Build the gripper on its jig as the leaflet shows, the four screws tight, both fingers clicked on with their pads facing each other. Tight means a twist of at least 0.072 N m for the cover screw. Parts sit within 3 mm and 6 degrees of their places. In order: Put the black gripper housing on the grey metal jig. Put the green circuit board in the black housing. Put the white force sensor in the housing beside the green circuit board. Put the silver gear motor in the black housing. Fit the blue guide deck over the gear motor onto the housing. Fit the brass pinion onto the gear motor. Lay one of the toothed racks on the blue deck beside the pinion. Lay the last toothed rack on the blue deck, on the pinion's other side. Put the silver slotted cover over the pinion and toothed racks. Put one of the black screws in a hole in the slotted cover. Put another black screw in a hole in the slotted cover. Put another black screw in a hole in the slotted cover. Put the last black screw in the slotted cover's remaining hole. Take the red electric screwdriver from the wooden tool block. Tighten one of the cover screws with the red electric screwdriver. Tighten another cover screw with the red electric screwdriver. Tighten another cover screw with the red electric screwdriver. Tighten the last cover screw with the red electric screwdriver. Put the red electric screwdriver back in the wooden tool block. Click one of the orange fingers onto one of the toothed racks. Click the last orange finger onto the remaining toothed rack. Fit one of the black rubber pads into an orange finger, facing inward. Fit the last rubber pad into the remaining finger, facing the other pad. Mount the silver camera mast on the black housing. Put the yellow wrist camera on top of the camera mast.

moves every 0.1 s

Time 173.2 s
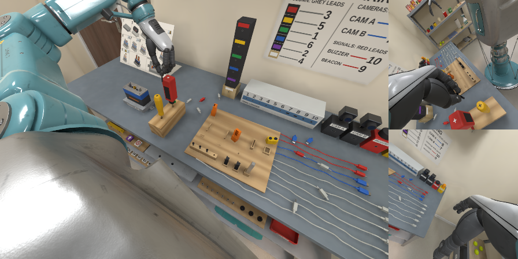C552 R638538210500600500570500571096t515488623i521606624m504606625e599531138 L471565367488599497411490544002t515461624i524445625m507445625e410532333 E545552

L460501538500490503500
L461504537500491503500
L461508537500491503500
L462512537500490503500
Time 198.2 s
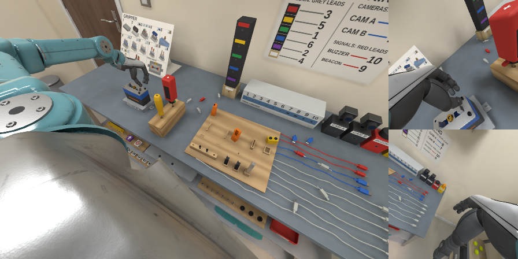C552 R637537210500600500570500571096t515488623i521606624m504606625e599531138 L438604404507600498447502415014t515468624i524438626m507438625e398535320 E545552

L509456491500516500500
L513457487500519500500
L519460481500520501500
L524465476500520501500e499501499
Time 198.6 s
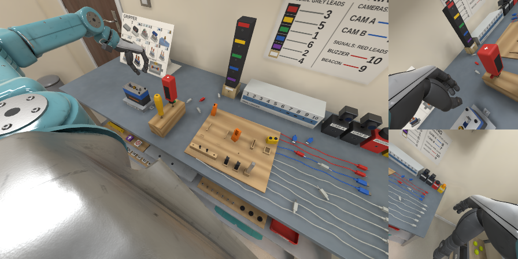C552 R637538210500600500570500571096t515488623i521606624m504606625e599531138 L442585399506600497428502430014t515468624i524438626m507438625e397534318 E545552

L527472472500520500500e499503499
L530479469500520500500
L532485467500519500500
L534489466500519500500
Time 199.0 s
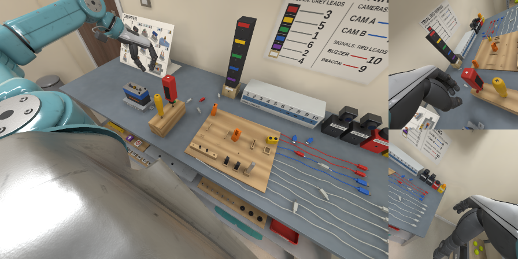C552 R637538210500600500570500571096t515488623i521606624m504606625e599531138 L456574385503600497410502457014t515468624i524438626m507438625e397535318 E545552

L534494465500520500500
L535497465500520500500
L534500465500520500500
L534501464500520500500
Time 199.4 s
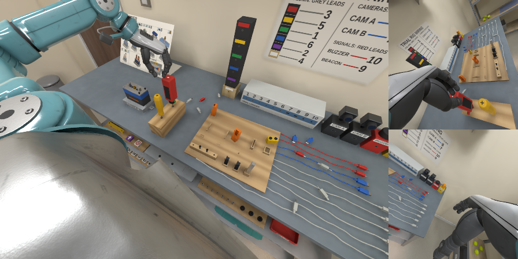C552 R637538210500600500570500571096t515488623i521606624m504606625e599531138 L471572370502600497401501485014t515468624i524438626m507438625e398534320 E545552

L534503464500519500500
L534505465500519500500
L534507466500520500500
L533509466500520500500
